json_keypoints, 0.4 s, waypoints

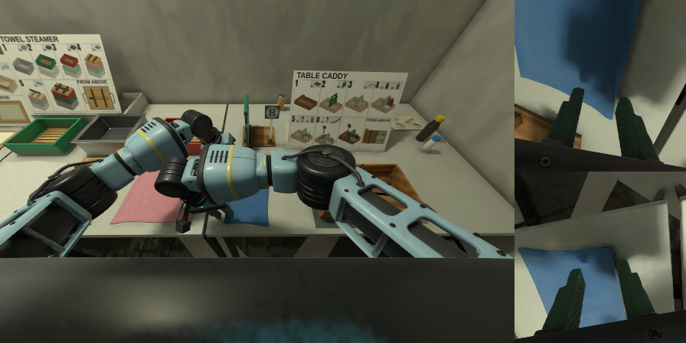R 365 102 38, 0 -37 -93, 0 93 -37, 34. L 600 100 38, 17 -38 -91, 8 93 -37, 34. Base. Head 0 52. Camera 141 0 539, 62 0 -79, 0 -100 0
{"right": {"points": [364.7, 146.9, 149.6, 364.4, 77.4, 48.2, 364.7, 127.1, 28.3]}, "left": {"points": [578.8, 145.0, 146.8, 601.8, 124.6, 27.7, 597.3, 74.8, 47.5]}, "base": [0.0, 0.0, 0.000], "head": [0.001, 0.907]}

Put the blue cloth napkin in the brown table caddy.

{"right": {"points": [365.2, 146.6, 182.6, 365.0, 81.5, 77.3, 365.3, 139.3, 59.1]}, "left": {"points": [578.4, 143.9, 179.3, 602.2, 136.6, 58.1, 598.3, 78.7, 76.0]}, "base": [0.1, -0.2, 0.000]}
